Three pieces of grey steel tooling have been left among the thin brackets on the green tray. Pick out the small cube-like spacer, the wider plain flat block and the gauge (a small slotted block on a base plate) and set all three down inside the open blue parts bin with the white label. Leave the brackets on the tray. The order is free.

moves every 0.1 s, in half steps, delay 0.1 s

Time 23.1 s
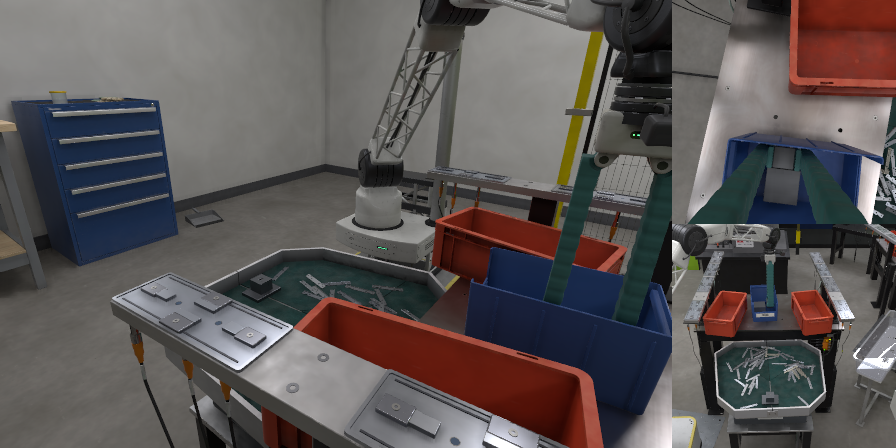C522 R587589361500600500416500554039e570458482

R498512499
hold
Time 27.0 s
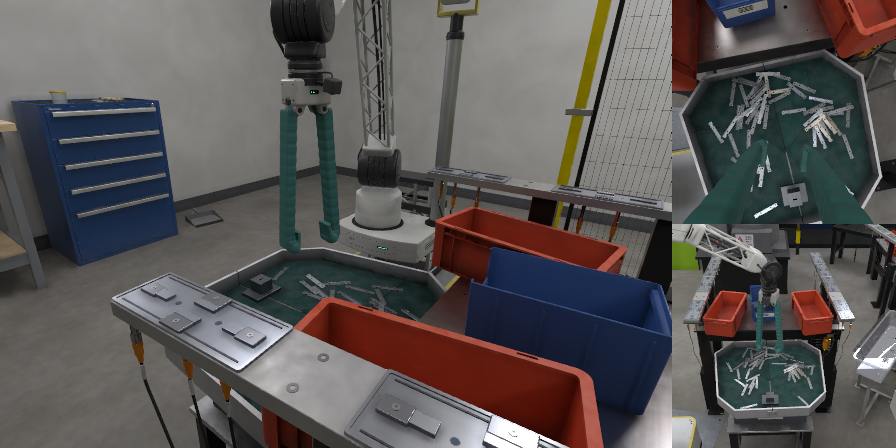C522 R486581441501600499421500438066e526416546

R412536562503468503500
R413536567503474503500
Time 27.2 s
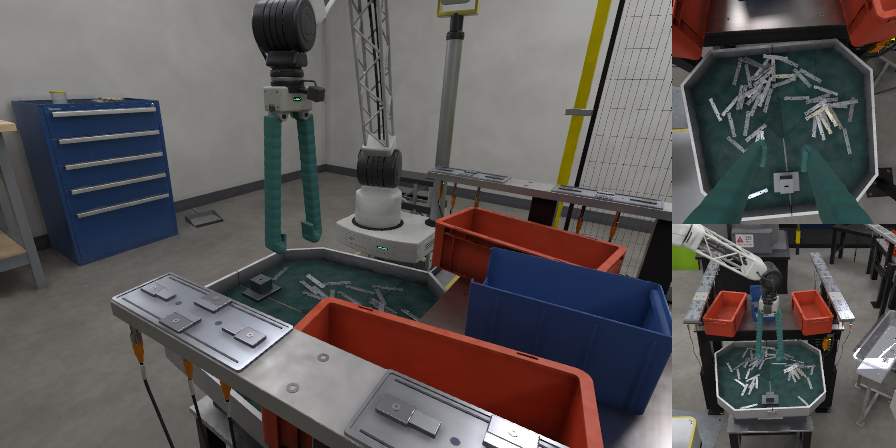C522 R477585447502600499429501429066e522415548

R416542570501480504500
R426550565501486504500
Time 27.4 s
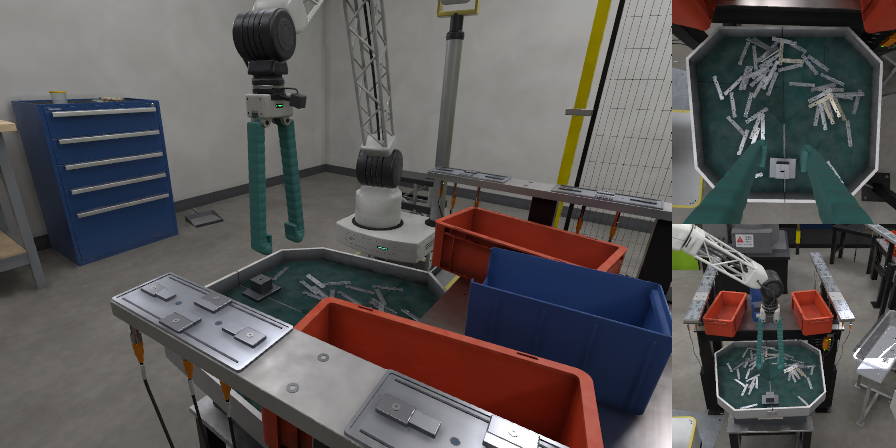C522 R468589455502600499435501424066e518415550

R438558550502490505500
R460558530
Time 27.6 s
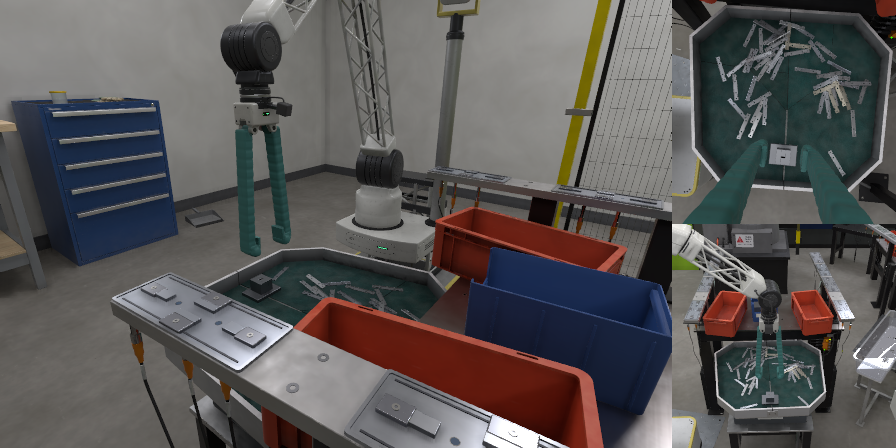C522 R460595460502600499438500421066e514416550

R480544514
R495524502
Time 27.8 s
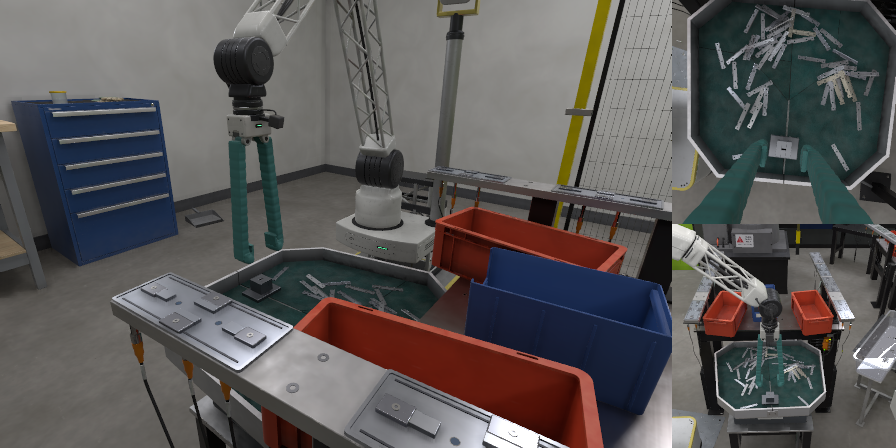C522 R458600462501600499439500421066e512417548

R501510498
hold
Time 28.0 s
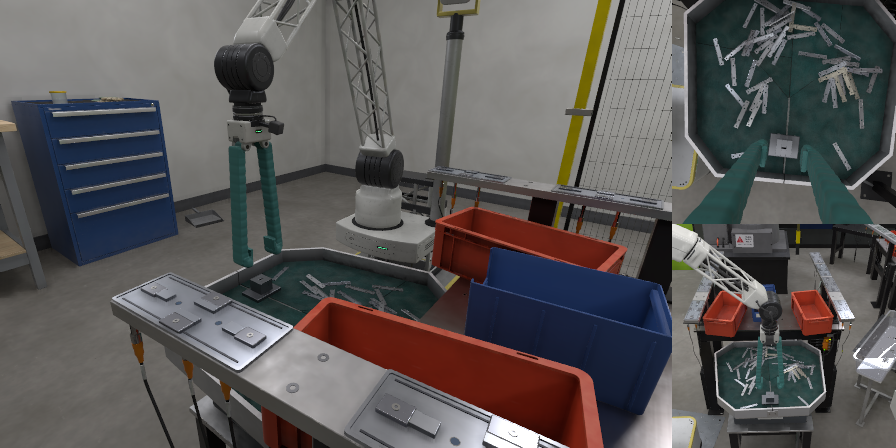C522 R458601462501600500439500421066e512417548

hold
R503516499
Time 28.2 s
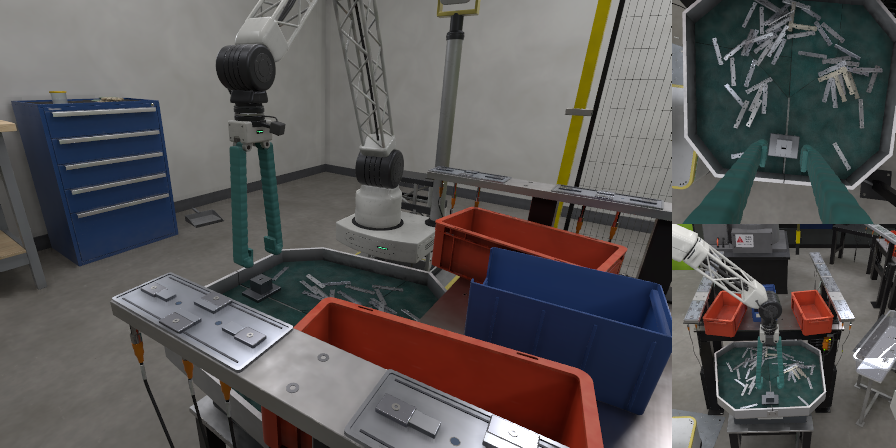C522 R458601462500600500439500421066e513417548

R504536499
R504560499
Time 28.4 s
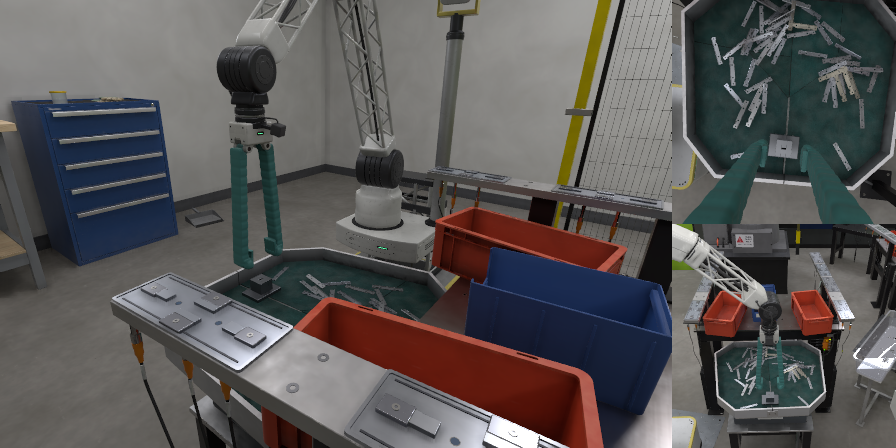C522 R458604462500600500439500421066e512418546

R504572499500498500500
R504570501
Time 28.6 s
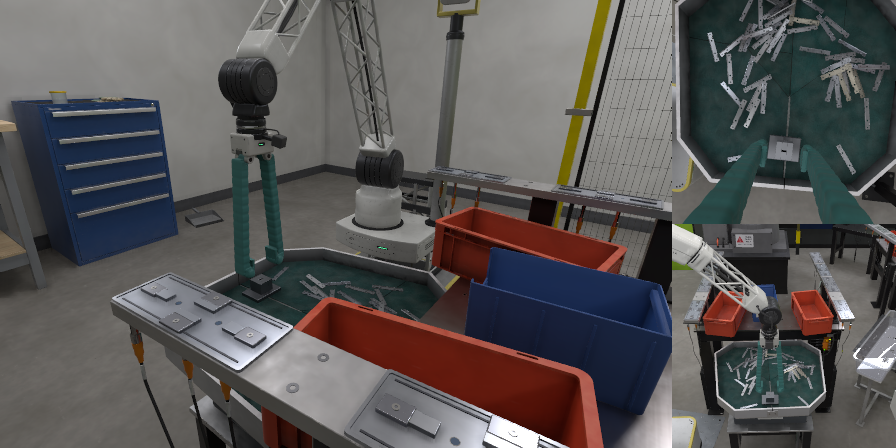C522 R458611462500600500439500421066e509420542

R502556501500500500486
R500540500
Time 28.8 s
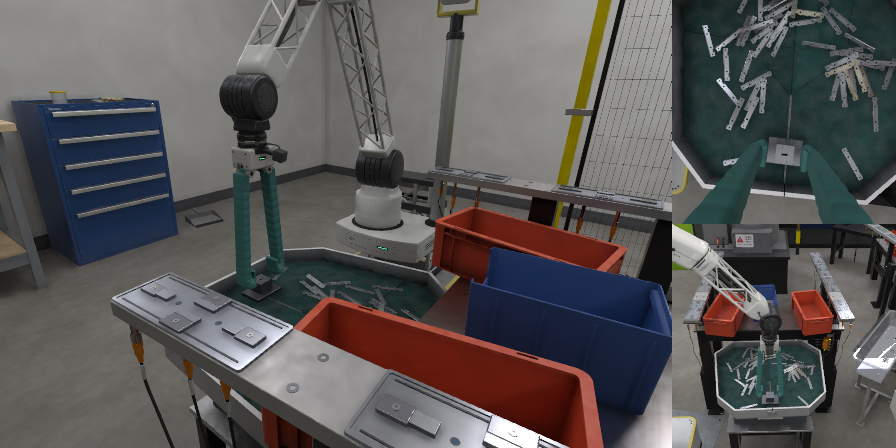C522 R458617463500600500439501421066e507422539

R500528500
R501516498
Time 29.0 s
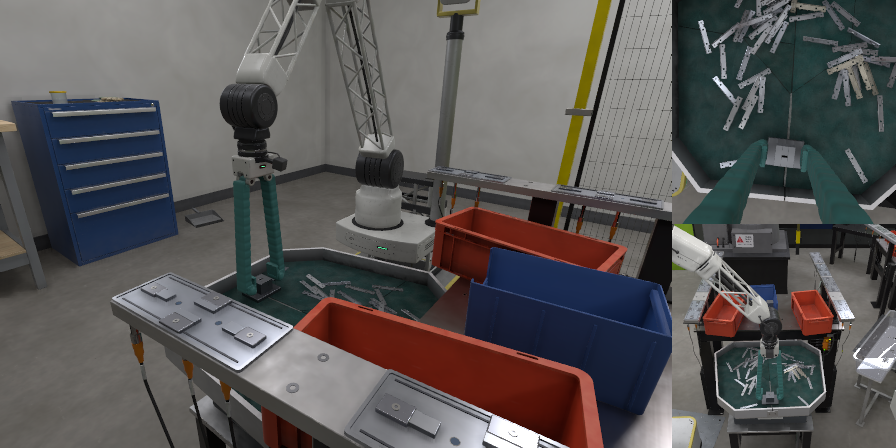C522 R458620463500600500439501421066e506423537

hold
hold
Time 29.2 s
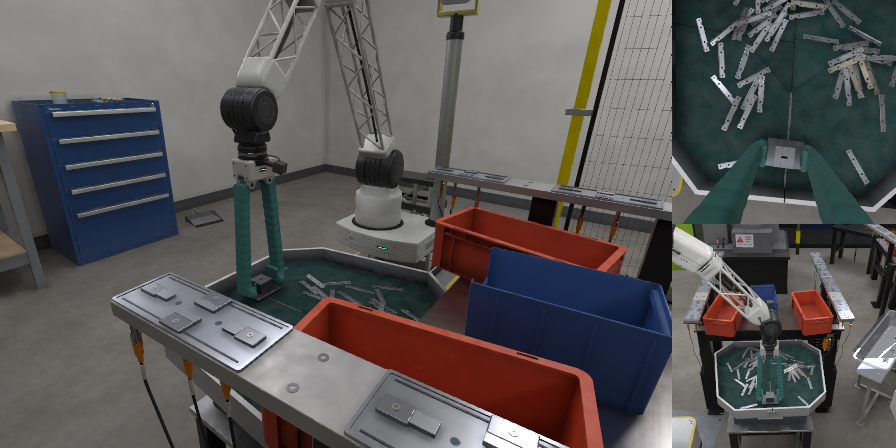C522 R458621462500600500439500421066e506424537

hold
hold
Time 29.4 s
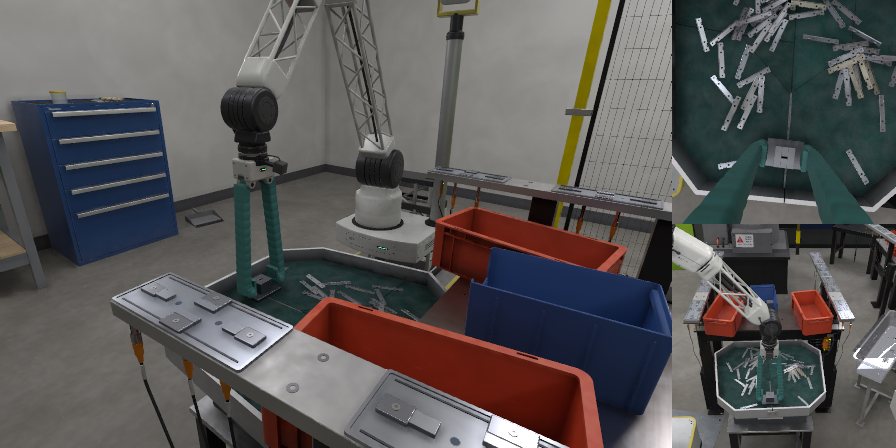C522 R458621462500600500439500421062e506424537

R500502500500500500464
hold
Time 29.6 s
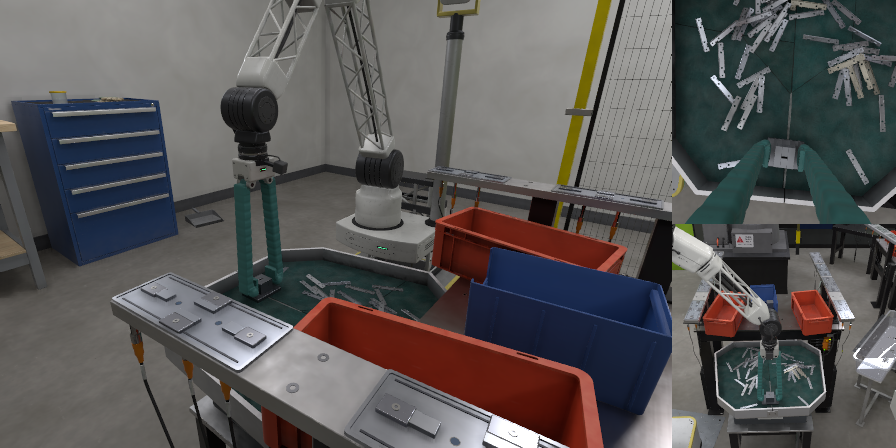C522 R458621462500600500439500421045e506423537

hold
hold
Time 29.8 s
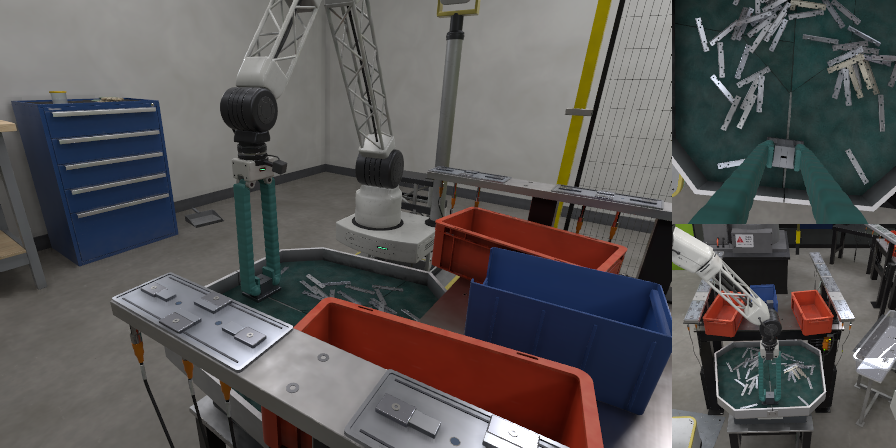C522 R458621462500600500439500421038e506423537

hold
hold
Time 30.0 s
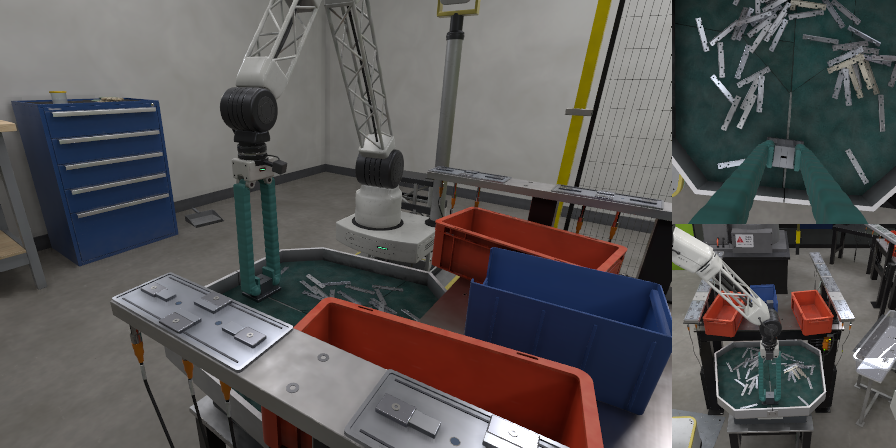C522 R458621462500600500439500421037e506423537

R502500501
R502488501
R502472501
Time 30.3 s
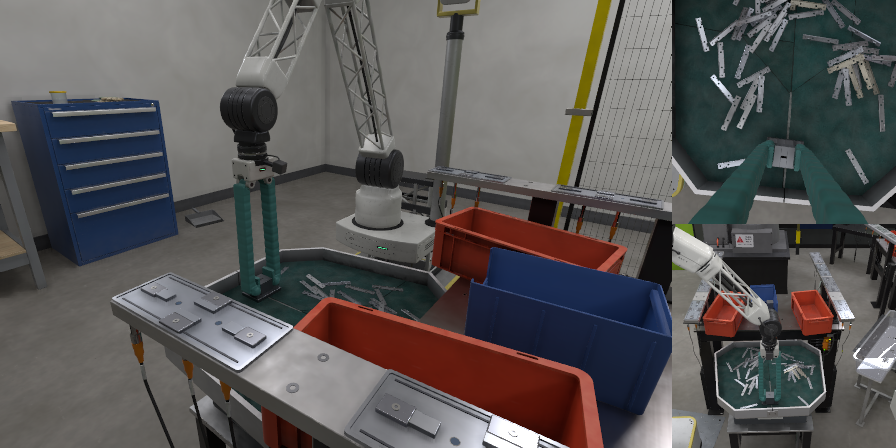C522 R458621463500600500439500421037e506423537

R501446498
R501424498
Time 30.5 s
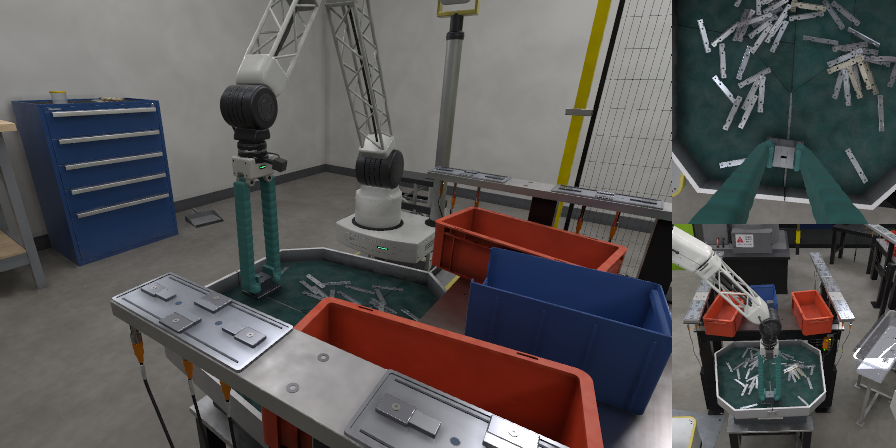C522 R458617463500600500439500421037e508422540

R501412498
R500416500
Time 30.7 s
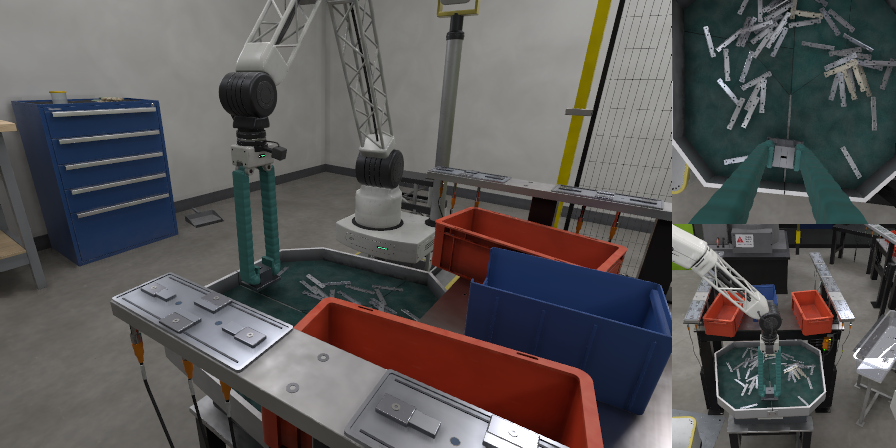C522 R458609463500600500439500421037e511419545

R500434500
R500456500
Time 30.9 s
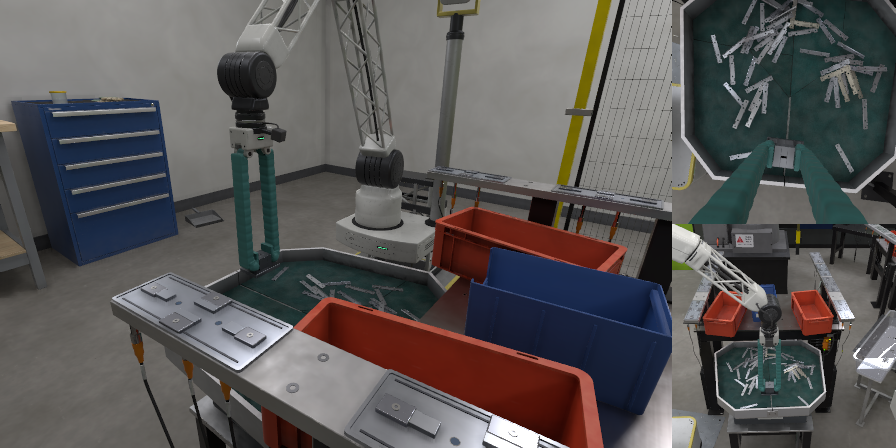C522 R458600463500600500439500421037e513417549

R501478498
hold
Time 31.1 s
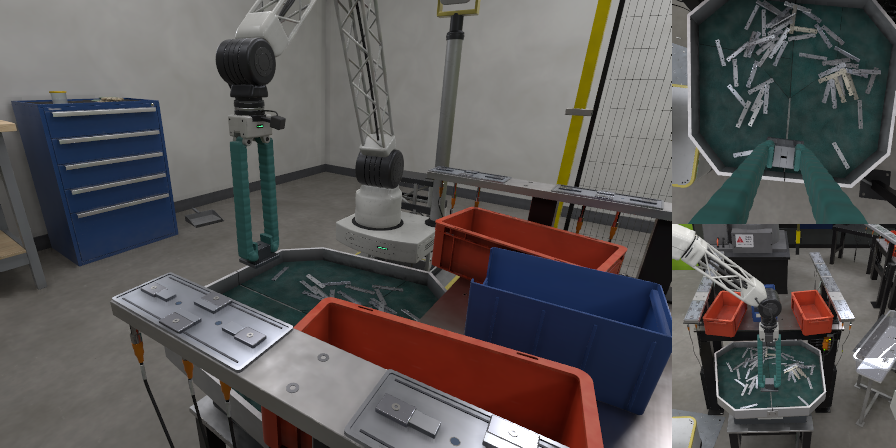C522 R458596463500600500439500421037e514416550

R501498498
hold
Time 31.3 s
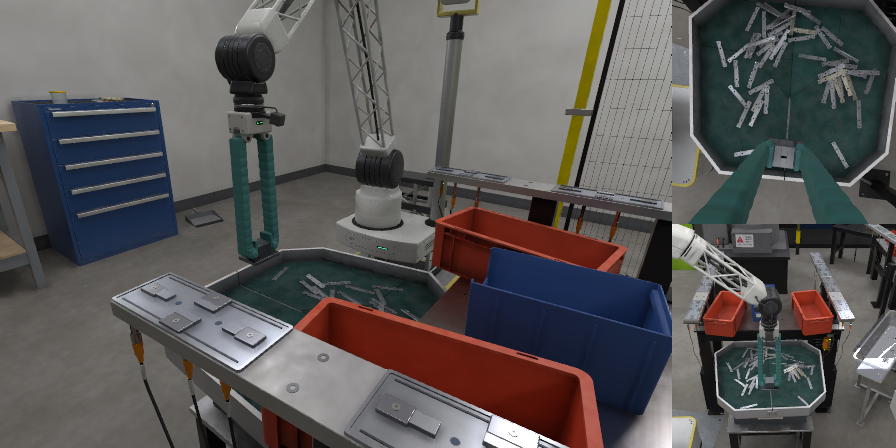C522 R458596463500600500439500421037e514416550

R503496497
R517490487
R534480476
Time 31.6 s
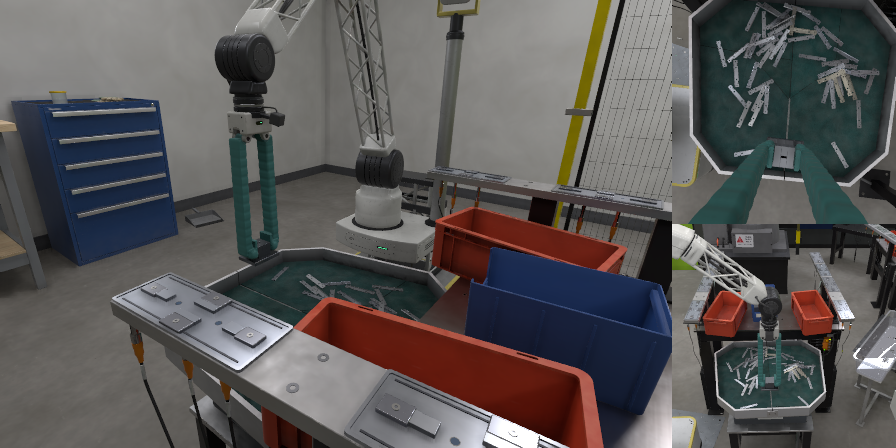C522 R458596462500600500439500421037e514416550

R554468462
R569462450
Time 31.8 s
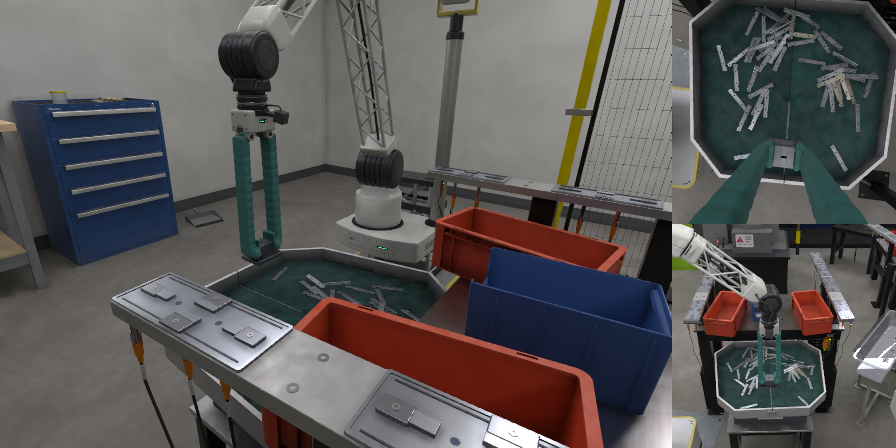C522 R463594459500600500439500421037e517416549

R580458441498498499500
R585456439
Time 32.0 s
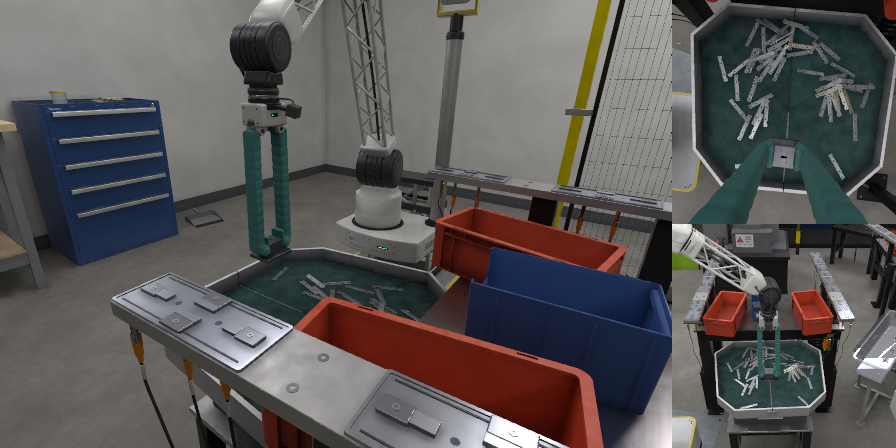C522 R470589454499600501439500421037e522415548

R588454438
R587456440499498496500
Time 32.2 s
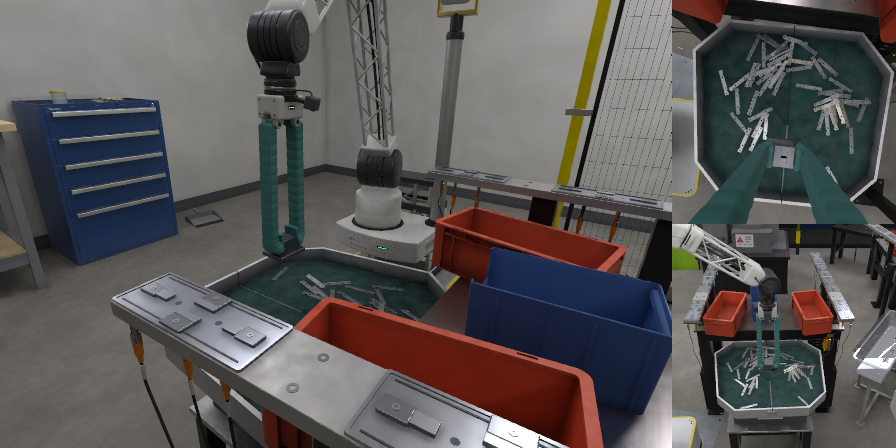C522 R479585447498600500440499420037e526415547

R586458437
R586460437499498497500
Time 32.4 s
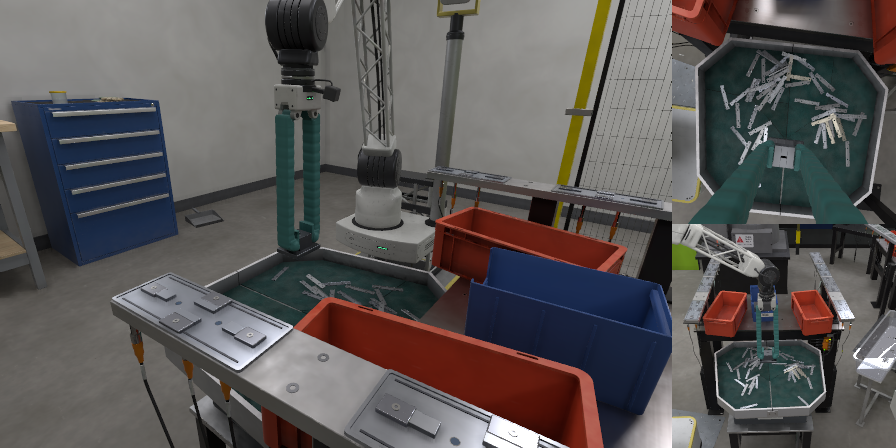C522 R489580441499600501440500420037e529415545

R587462440497498497500
R588462438497498497500
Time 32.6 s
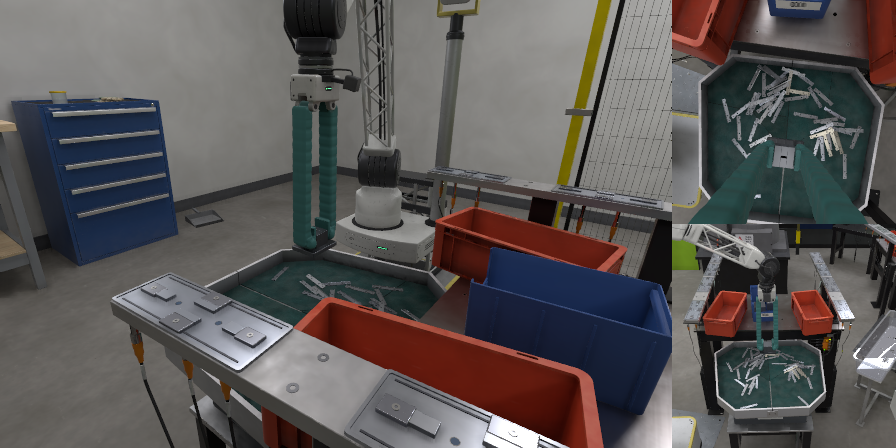C522 R498576435498600501441500419037e533416543

R588462438
R588464438499498496500
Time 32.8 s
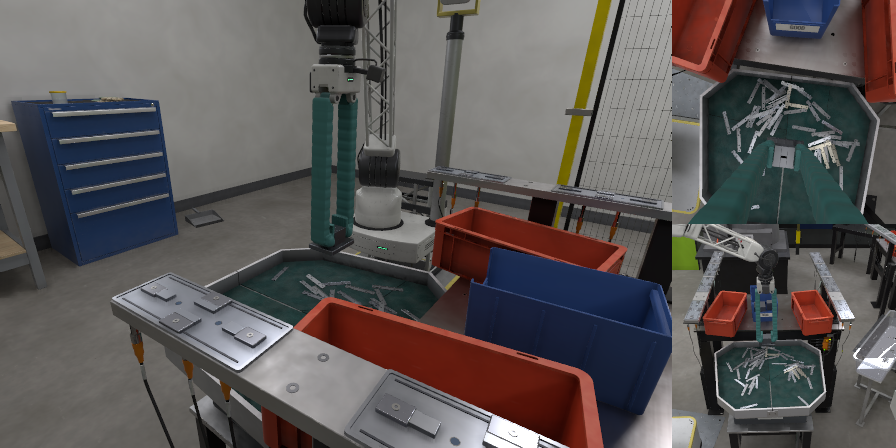C522 R507572429499600500441499419037e536416541

R586464437499496497500
R584460436
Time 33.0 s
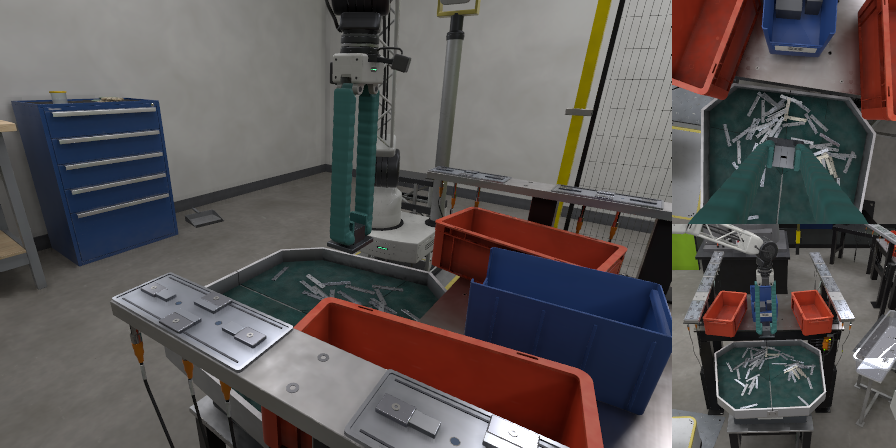C522 R516568423499600501442500418037e539418537

R584460436499498497500
R585462439
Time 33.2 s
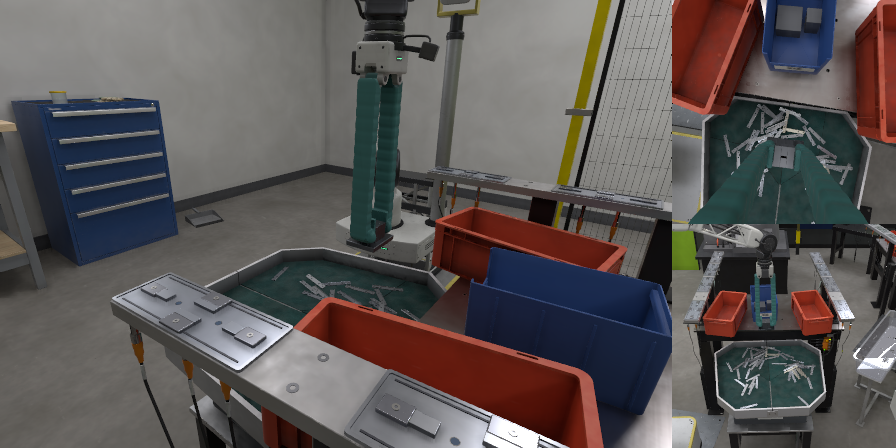C522 R525564416498600500443499418037e543419533

R590466438499498497500
R595470436499496497500
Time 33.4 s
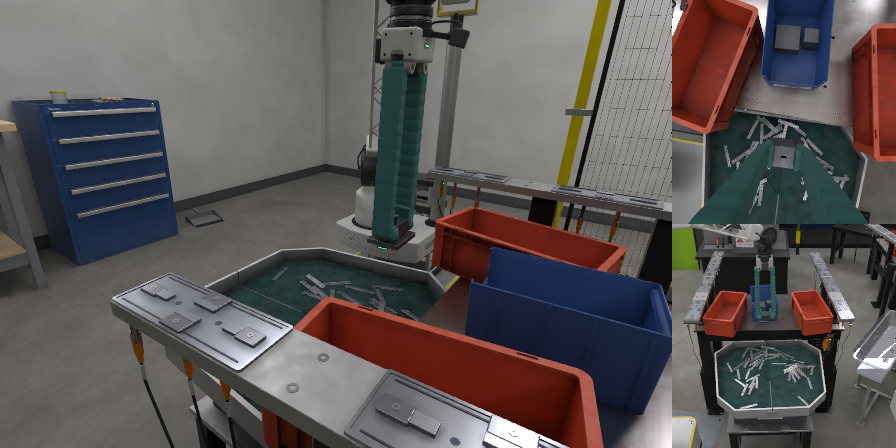C522 R534560410499600501443500418037e546421529

R594476431
R592482431
